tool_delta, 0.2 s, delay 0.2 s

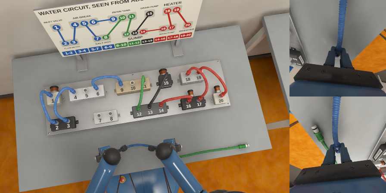R 159 1300 9, 32 95 7, -14 -3 99, 20. L -211 1301 -35, -33 94 -2, 25 7 -96, 20. Base. Camera 1361, 0 98 21, 100 0 0

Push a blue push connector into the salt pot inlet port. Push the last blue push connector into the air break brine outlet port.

R536527472495527508480 L495448481509522475480 B500500500
